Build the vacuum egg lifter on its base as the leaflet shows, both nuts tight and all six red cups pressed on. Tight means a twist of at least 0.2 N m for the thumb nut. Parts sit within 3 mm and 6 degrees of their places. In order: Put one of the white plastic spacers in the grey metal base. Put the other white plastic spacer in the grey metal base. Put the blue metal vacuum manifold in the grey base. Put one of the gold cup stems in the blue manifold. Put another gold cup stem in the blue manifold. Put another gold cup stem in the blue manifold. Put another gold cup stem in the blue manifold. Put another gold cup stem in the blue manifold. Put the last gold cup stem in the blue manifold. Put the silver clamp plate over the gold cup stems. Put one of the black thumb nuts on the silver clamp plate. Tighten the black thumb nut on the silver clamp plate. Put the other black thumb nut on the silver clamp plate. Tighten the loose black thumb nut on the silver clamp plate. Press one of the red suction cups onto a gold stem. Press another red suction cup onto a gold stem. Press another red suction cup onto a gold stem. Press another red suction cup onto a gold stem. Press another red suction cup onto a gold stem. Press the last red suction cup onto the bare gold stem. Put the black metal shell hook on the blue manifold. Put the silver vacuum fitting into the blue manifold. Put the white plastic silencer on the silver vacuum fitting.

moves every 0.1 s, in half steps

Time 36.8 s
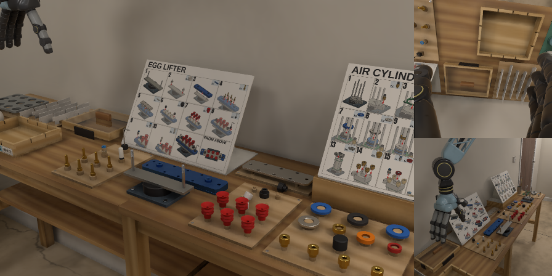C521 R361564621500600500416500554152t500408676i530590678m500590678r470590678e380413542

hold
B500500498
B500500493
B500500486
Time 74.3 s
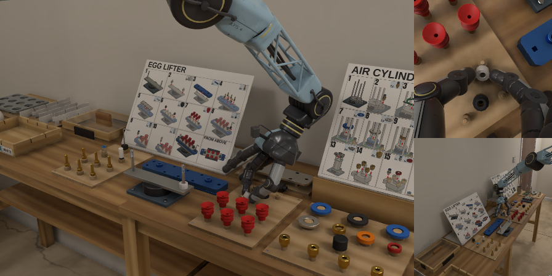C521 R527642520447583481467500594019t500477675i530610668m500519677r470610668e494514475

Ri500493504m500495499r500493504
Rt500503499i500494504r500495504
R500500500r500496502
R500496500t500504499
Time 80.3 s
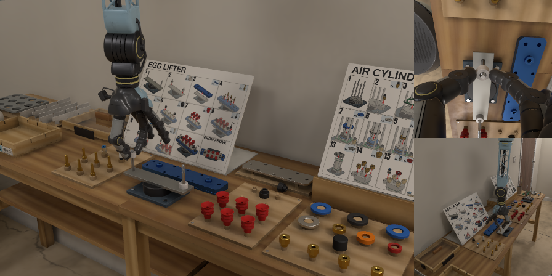C521 R449623546500600500559500581018t500478676i530609669m500519678r470609669e442439529

R501512499
R500510500
R499510499
R499512499
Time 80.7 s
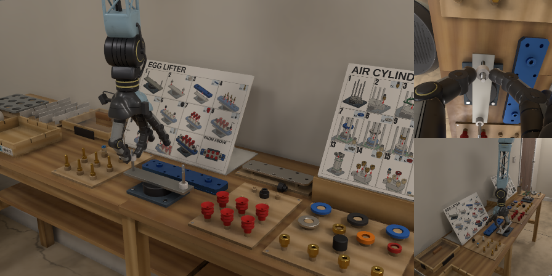C521 R449625546500600500559500581018t500478676i530610669m500519678r470610669e442441530

R500512500i500501499m500496499r500501499
R500510500
R500510500
R500510500
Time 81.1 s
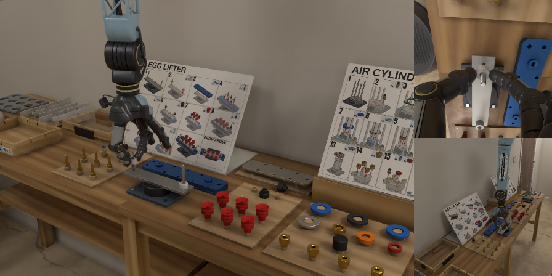C521 R449628546500600500559500581018t500478676i530610668m500519678r470610668e443444530

R500512500
R500512500
R500512500
R501512499
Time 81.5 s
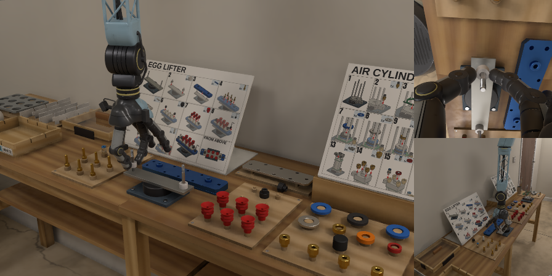C521 R449630546500600500559500581018t500478676i530611668m500519678r470611668e443446531

R501512499
R501512499
R500510500
R500508500
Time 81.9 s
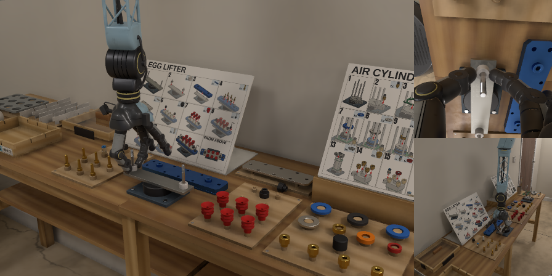C521 R449633546500600500559500581018t500478676i530611668m500519678r470611668e443449531

R499506499
R499504499
R500502500
R500504500
